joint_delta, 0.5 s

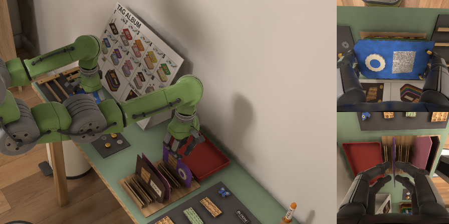R joints 4 20 43 31 141 116 -47, 614 -235 125, 0 0 -100, -100 -7 0, 8, tips 19 -12 146, 18 12 146, -18 12 146, -18 -11 146. L joints -5 4 17 79 45 -126 -37, 492 159 45, -1 -1 -100, -6 100 -1, 126, tips 18 82 141, 18 -83 141, -18 -83 141, -18 83 141. Torso joints 787. Base. Camera -11 -1001 1239, 43 58 -70, 84 -53 8

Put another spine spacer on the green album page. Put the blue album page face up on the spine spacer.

R500500500500500500500499t500500500i500500500m500500500r500500500 L500507482487477538477500t500501500i500499500m500500499r500501500 B500500500
